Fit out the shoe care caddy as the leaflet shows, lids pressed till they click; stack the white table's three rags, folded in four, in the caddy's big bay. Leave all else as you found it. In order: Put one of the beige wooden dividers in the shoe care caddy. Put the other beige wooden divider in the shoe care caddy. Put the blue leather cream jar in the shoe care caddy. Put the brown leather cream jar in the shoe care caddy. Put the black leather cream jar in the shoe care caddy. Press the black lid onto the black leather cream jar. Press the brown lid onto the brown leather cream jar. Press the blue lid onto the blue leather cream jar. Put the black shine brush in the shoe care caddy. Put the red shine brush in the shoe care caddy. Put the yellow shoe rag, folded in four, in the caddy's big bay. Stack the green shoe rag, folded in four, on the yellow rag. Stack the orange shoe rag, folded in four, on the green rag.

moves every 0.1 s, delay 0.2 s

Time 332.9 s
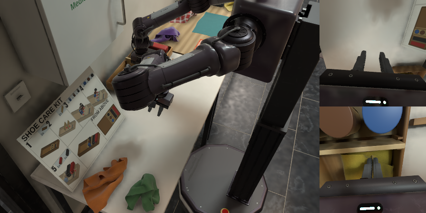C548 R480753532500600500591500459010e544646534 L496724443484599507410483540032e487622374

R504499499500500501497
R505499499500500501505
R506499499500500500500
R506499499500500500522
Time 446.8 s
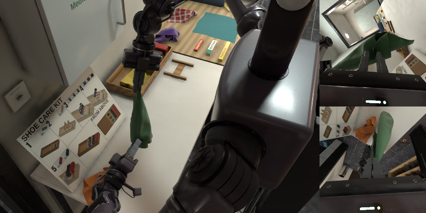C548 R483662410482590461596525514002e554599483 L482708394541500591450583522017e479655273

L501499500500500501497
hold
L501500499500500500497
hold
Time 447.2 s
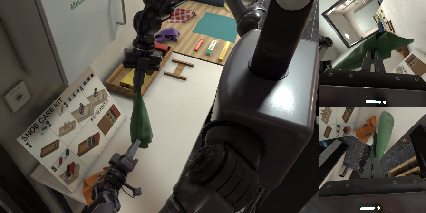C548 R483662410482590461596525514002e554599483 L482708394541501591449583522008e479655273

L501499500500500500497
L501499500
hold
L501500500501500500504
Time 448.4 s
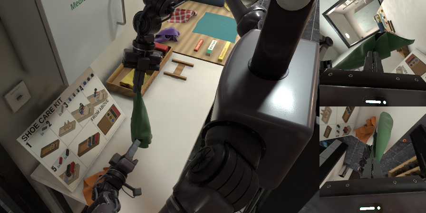C548 R483662410482590461596525514002e554599483 L482708394541500591449583523002e479656273

L502498498498501501500
R500500500501499501500 L504495496496501503500
R499500500 L507493494493502504500
R498499500501499501500 L509491492490504505500e491478492
R497499501501498502500 L509489491489504507500
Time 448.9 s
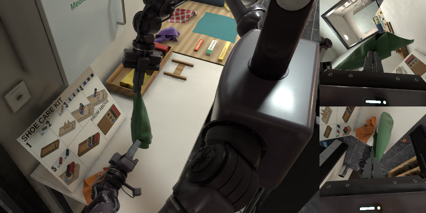C548 R483662410482591462596525514002e554599483 L482707394542504591448583521002e478653272

R497499501501498503500 L509489491488504507500
R497499501 L510489490488505507500
R498500501501499502500 L510489490488505507500
R497501501501498502500 L510489491488504507500
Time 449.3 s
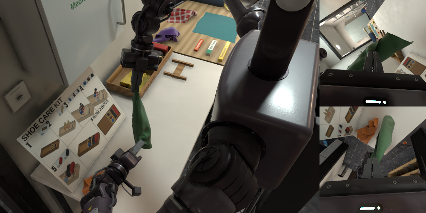C548 R481662411481591463595527517002e554599483 L486703390545522586441580510001e476643267

R496502501501498503500 L511489494488504507500
R495503502502498503500 L511489496488504507500
R494505502502497503500 L512489498488505507500
R493506502502497503500e495498498 L512490500488505507500
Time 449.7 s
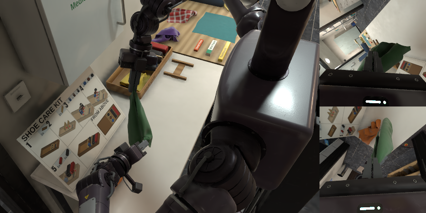C548 R479662411479591463593530519002e553599483 L490698386547543577433574500001e475636264

R493506502502498504500 L513489501488504506500
R493506502502498504500 L513489500488504507500
R494506501501497503500 L513489500488504507500
R494506501501497503500 L512489500488504507500
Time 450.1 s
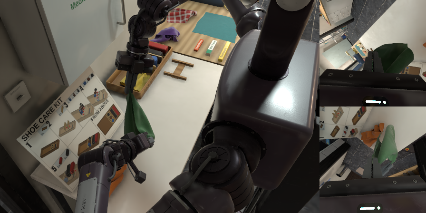C548 R475665412476591465591534524002e551599482 L495694386546560565426566491001e471632268

R493507502502498504500 L512489500487504507500e482488528
R493508502502498504500 L512490501487504507500e481485534
R494509501502497504500 L512493502488504507500
R495511500502497503500 L511495504488504507500
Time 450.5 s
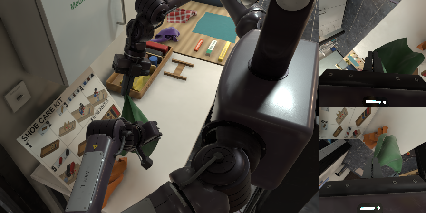C548 R472668413473590466588537529002e550600482 L500689386542576549418555484001e464628278

R495512499502498503500 L510496505488504507500
R495513499502498504500 L510497506488504507500
R496513500502497504500 L510497506488504507500
R496512500501497504500 L511497505488504507500e496478548
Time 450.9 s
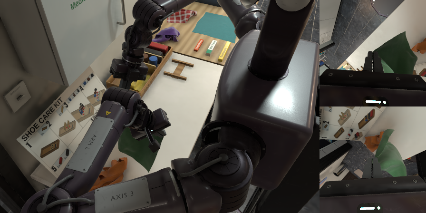C548 R469673413470590468585541533002e548602481 L505687388536588531412543480001e457622296

R495513499501498503500 L511497505488504506500e502468547
R495513499502498503500 L510497505489504506500e506467544
R496511499502498503500 L508497504490504506500e509470539
R497509498501498503500 L507497503492503505500e511475533
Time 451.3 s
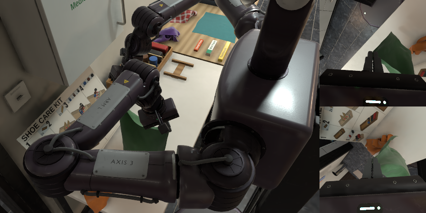C548 R466680414466589469582544537002e547605481 L509685390528595512407530479001e456612317

R499506499 L505498501495502503500e509481520
L502499500e505487507
R500499498
L500499498500500500500
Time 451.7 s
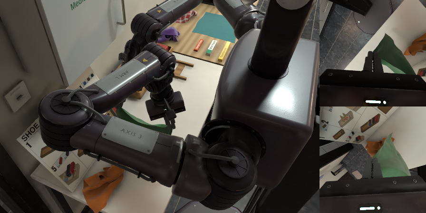C548 R465684414464588469579546540002e546606481 L512685392521598499404520480001e460600331

hold
hold
hold
hold
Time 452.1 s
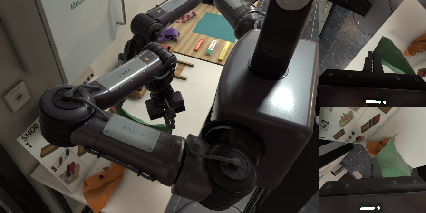C548 R464684414464588469579546540002e546607481 L512685392521598498404520480001e461599332

hold
hold
hold
hold
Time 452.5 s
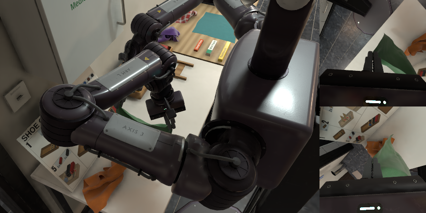C548 R465684414464588469579546540002e546607481 L512685393521598498404520480001e461599332

hold
R500500497 L500500498
hold
R500499498
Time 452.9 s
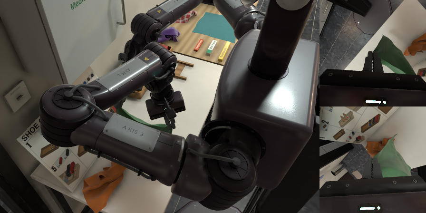C548 R464684414464588469579546540002e546607481 L512685392521598498404520480001e461599332

L501499498
hold
hold
hold
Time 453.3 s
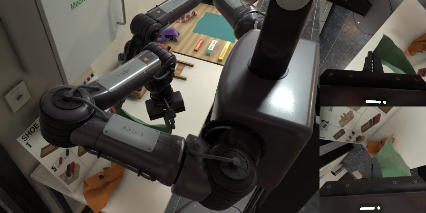C548 R464684413464588469579546540002e545607481 L511685392521598498404520480001e461599331

hold
hold
hold
hold
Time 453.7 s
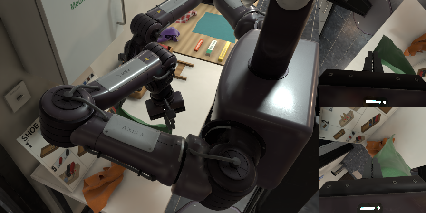C548 R464684413464588469579546540002e545607481 L512685392521598498404520480001e461599331

hold
R501500499 L501501499
R501502499501499500500 L501502499
R501506499 L502506498
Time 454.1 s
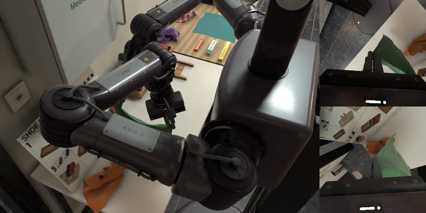C548 R464684413464588469579546540002e545607481 L512685392521598498404520480001e461599331

R501511499501499501500 L504511498501500500500
R501515500 L505515498502500500500
R501517501500499501500 L505517499
R502517502501498501500e499504500 L505518501502499499500
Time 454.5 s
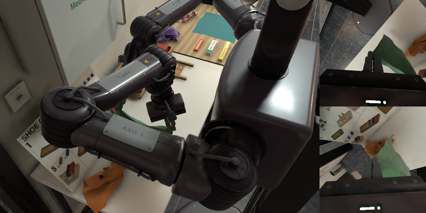C548 R464687413464588470578546542002e545608481 L512688392521598499404521480001e460601332

R504516504 L505517503502499499500
R505513507502498500500 L506513506503499499500
R506511511503498500500 L507511510504499499500
R507511514504498501500 L508511513504500498500
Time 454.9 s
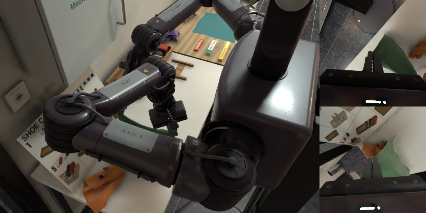C548 R465695415464588470577546544002e545610481 L514696393522597501405522480001e460606333

R508510515504499501500 L508510514504500498500
R508510514503499500500 L507510515505499499500e501507506
R507511513503498500500 L507511513506499500500
R506512512504498501500 L507512512508499501500
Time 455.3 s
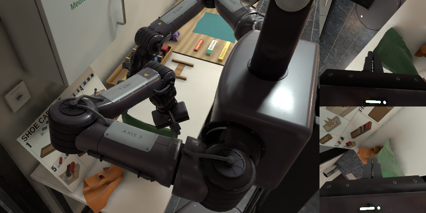C548 R468700421464589473575545548002e548612483 L517701399525597507405526481001e460611336

R507513511504498501500 L507513511508498501500
R506513511503498501500 L506513511508498501500
R506514511503498501500 L506514511509499502500
R506515510503498501500 L506515510508500502500
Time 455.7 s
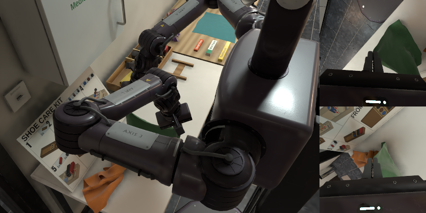C548 R471706427464590477574543552002e551613484 L520706405524595517406527482001e461616338

R505516509502499500500 L505516508507500502500
R504516508502499500500 L504516507507500502500
R504515507502499500500 L504516507507499503500e502512502
R504514506502499500500 L503514506506499503500e502509503
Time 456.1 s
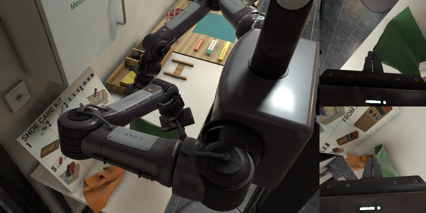C548 R473713432464591479572541556002e553616485 L522713410521593529405527484001e461622338

R503511505502499500500 L504511504505500502500e501508501
R503507503 L503506502
L501502500
R501500499 L501501499501500500500
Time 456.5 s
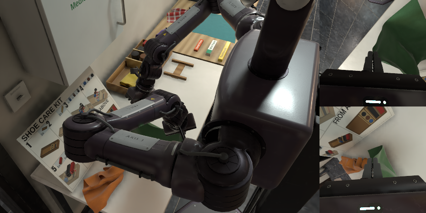C548 R474719436464592481571540558002e553618485 L524720414518591537404525486001e462627340

hold
hold
hold
hold
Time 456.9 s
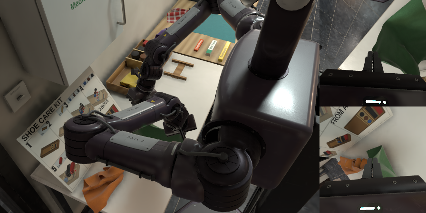C548 R475720436465592482571539558002e553619485 L524721414518591538404525486001e462628339

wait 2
B500498500
B500493500
B501485500
B502477500
B502470500
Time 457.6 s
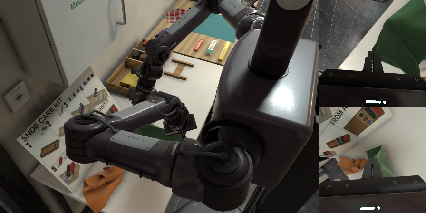C548 R475720437465592482571539558002e554619486 L525721415518590539404525486001e463628341

B502464500
B503458500
B504453500
B504449500
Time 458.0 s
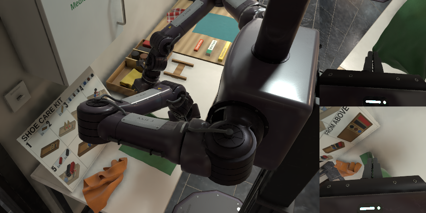C548 R480720451465592482571539558002e558619498 L530721429518591538404525486001e467628353

B503445500
B503443500
B504442500
B504443500
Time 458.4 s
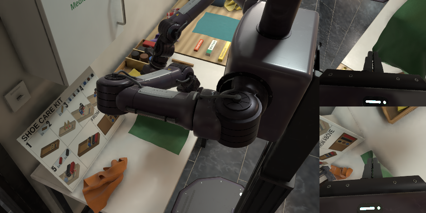C548 R488720473465592482571539558002e566619519 L538721451518591538404525486001e475628374

B504444500
B504446500
B504448501
B503453501
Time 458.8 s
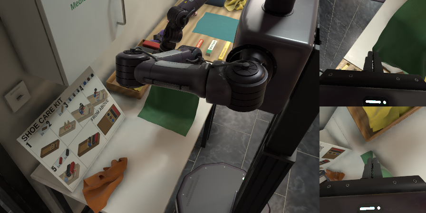C548 R497720498464592481571539558002e575619544 L547721476518591538404525486001e484628398

B503457500
L500499498 B502463499
B502469500
B502477500
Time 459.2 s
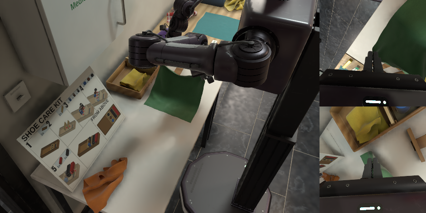C548 R504720517464592481571539558002e582619564 L554721495518591538404525486001e491628418

B501484500
B500492500
hold
hold
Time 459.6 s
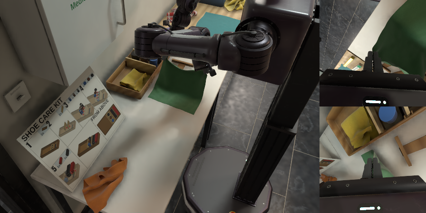C548 R507720526465592481571539558002e585619574 L557721504518591538404525486001e495627428

hold
hold
hold
hold
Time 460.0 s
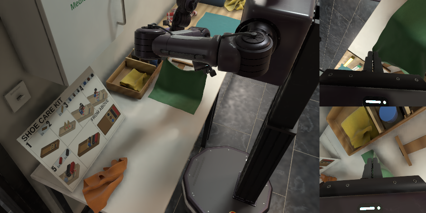C548 R507720525465592482571539558002e586619575 L556721503518591539404525486001e495628429

hold
R500499498
hold
hold
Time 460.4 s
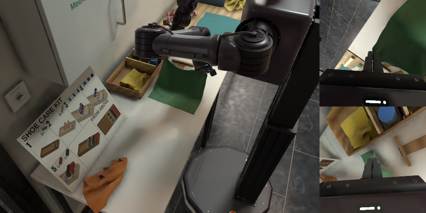C548 R507720526465592481571539558002e586619575 L557721504518591538404525486001e495628429

hold
R501500499 L501500499
R501502498 L501502498
R499506497501500500500 L500506496500499500500
R498510496502500499500 L499510495
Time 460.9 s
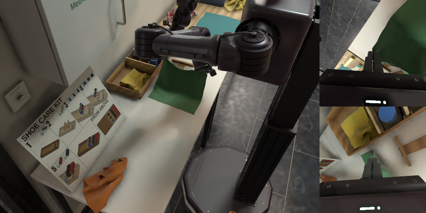C548 R507721526465592481571539558002e586619575 L557721504518591538404525486001e495628429

R498513494502499499500 L498512493500498499500
R497514492503499499500 L497513491500497498500
R496512490504499498500 L496512488500497498500
R495509488505499498500 L495509485501496498500
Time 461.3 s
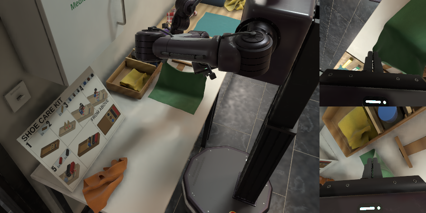C548 R506725525466592483571537559002e582621573 L556725502518591538405525484001e495630428

R495508486506498497500 L494508483500495497500e495503482
R495507485507498497500 L493507482500495497500e496502482
R494506485506498497500 L493507482500495497500e496503480
R495506486506499497500 L493507482500494497500e496503479
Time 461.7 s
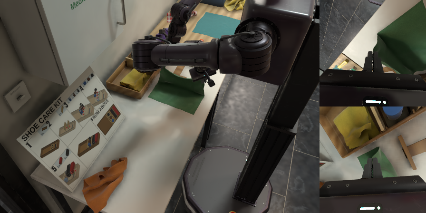C548 R504730520469595489571530563002e573623569 L554730496519590540407529478001e493633421

R495506485507499497500 L494506483500494497500
R495507485507498497500 L494507483500494497500
R495508485506498496500 L494509483500494497500
R495509486506498496500 L494510484500494497500
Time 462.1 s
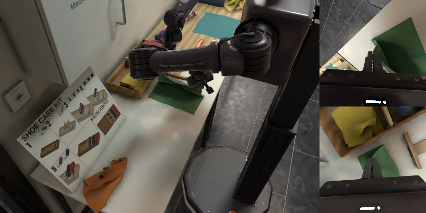C548 R501733514474597498571521567002e562625561 L550733489519589541411533470001e491635412

R495510486507498497500 L494511486500494497500
R495511487507499497500 L495512486499494497500
R495512488507499497500 L495512487499494497500e504512477
R496513488507498497500 L496512488500494497500e505513476
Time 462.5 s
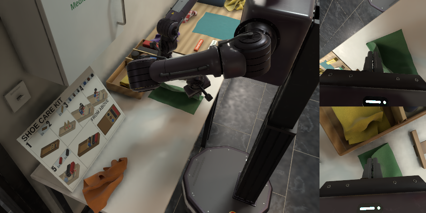C548 R498738508479598506570510571002e552628551 L547738482520588543415537462001e491637402

R497514489507498496500 L496514488500494497500e505510482
R496513490507498497500 L496515489500494497500e506511482
R497514491507498497500 L496515491500494497500e508514481
R498515492506498497500 L497515491500494497500e508513485
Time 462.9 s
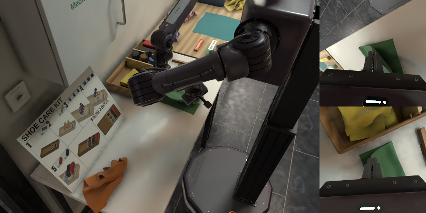C548 R496744502485597516568499573002e545633538 L545744476520588544421541454001e493642394

R498513493505498497500 L498513493500495497500
R499510495505499498500 L499511495500496498500
R500506497 L500507498
R501503499501500500500 L500503499500499500500
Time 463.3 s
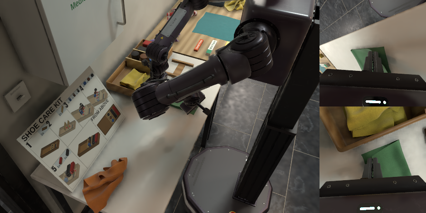C548 R494751499489596525566488574002e541638526 L543751472521587546428545447001e497648387

hold
hold
hold
hold
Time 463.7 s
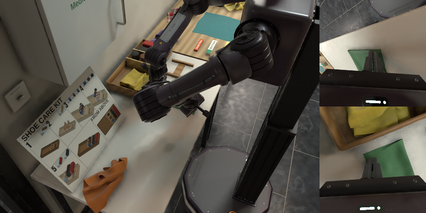C548 R494753498490596528566486574002e540640522 L543753472520586546429546446001e497649386

hold
R501499501 L501500501
R501499502 L502500502
L502499502
hold
R502499501
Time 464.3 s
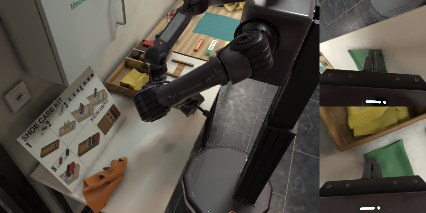C548 R494753498489596528566486574002e540640522 L543753472520586546429546446001e497649386

hold
hold
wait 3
R502500502 L501500499
R502500504 L500500499
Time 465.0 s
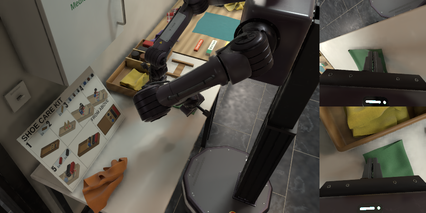C548 R494753498489596528566486574002e540640522 L543753472520586546429546446001e497649386

R503500506 L500499498
R503500507 L500499498
R503501506 L500500498
R502501505
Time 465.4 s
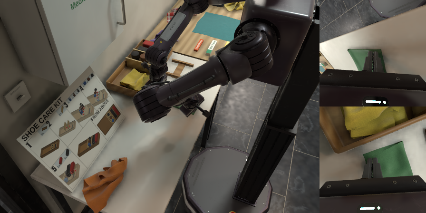C548 R495753500490596528566486574002e540640524 L542752471520586546429546446001e497649386

R502500503
R502499502
hold
hold
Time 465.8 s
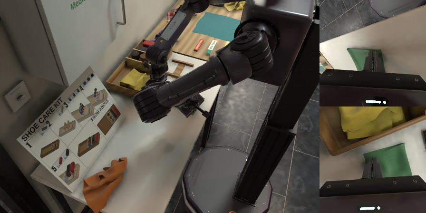C548 R495753502489596528566486574002e541640525 L542753471520586546429546446001e497648385

hold
R501499500500500500490 L501499500499500500490
hold
R501499500500500500514 L501499500500500500514
R501499500500500500508 L501499500500500500508
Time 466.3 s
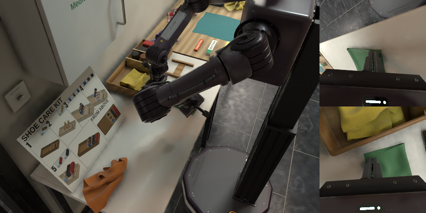C548 R495753502490596528566486574002e541640525 L542752471520587546429545446001e497648385

hold
hold
L501500500
hold
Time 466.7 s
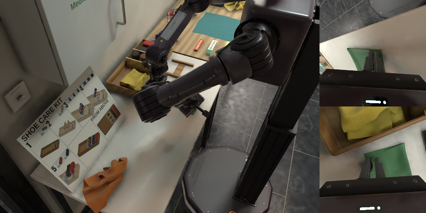C548 R495753502490596527566486574013e541640525 L542752471521587546429545446009e497648385

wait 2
R501500500500500500509 L501499500500500500509
R501499499
L501499500
R501499500
